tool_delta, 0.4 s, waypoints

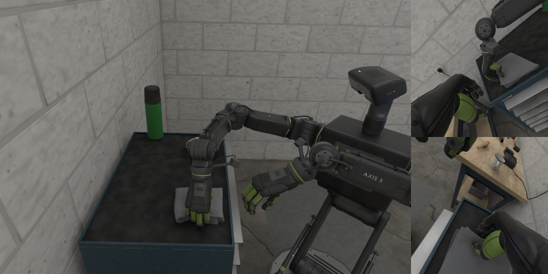R 16 651 630, 9 98 19, -16 20 -97, 14, tips 16 31 124, 21 58 125, 4 60 125, -12 55 122, -28 57 109. L 156 531 561, -17 99 0, 99 17 0, 26, tips 15 -26 124, 21 -67 125, 4 -68 126, -13 -68 122, -28 -70 109. Camera 673, 1 49 87, 100 -2 0

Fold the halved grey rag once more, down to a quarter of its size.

R499499498477500499499t500500500i500499499m500500500r500499500l500500500 L500500500500500500501t500501501i500500500m500500500r500501500l500500500
